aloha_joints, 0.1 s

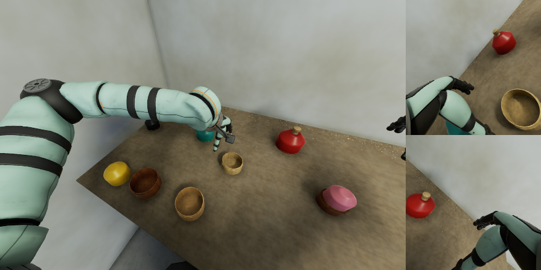R joints 120 104 -89 124 -128 94 -140, 478 -355 200, 0 1 -100, 93 -38 0, 81, tips 13 -10 103, 18 89 104, 3 89 105. L joints 105 54 -79 116 86 -80 95, 517 33 101, 2 -1 -100, -93 36 -3, 81, tips 13 10 103, 20 -89 104, 5 -89 106. Torso joints 176. Base. Head 12 32. Camera 193 18 435, 69 18 -70, 20 -98 -5
[1.838, 0.945, -1.387, 2.021, 1.506, -1.397, 1.655, 1.00, 0.013, 0.010, 0.103, 0.020, -0.089, 0.104, 0.005, -0.089, 0.106, 2.099, 1.817, -1.556, 2.162, -2.235, 1.648, -2.437, 1.00, 0.013, -0.010, 0.103, 0.018, 0.089, 0.104, 0.003, 0.089, 0.105, 0.176, 0.000, 0.000, 0.000, 0.211, 0.563]

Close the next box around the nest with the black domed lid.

[1.795, 1.065, -1.379, 2.025, 1.507, -1.367, 1.592, 1.00, 0.013, 0.010, 0.104, 0.020, -0.089, 0.105, 0.005, -0.090, 0.106, 2.099, 1.816, -1.556, 2.162, -2.236, 1.649, -2.438, 1.00, 0.013, -0.010, 0.103, 0.018, 0.089, 0.104, 0.003, 0.089, 0.105, 0.176, 0.000, 0.000, 0.000, 0.212, 0.564]
